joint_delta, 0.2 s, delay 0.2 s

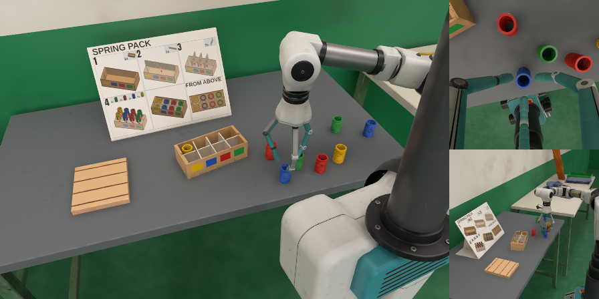R joints 84 49 -72 118 -93 102 29, 428 -141 76, 0 0 -100, -78 -63 0, 42, tips 0 -27 200, 24 14 199, -24 14 199. Torso joints 280. Base. Camera -116 255 713, 69 -27 -67, -39 -92 -3

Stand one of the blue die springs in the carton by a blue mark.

R484500492500482486498500t500500500i500500500m500500500 B500500500
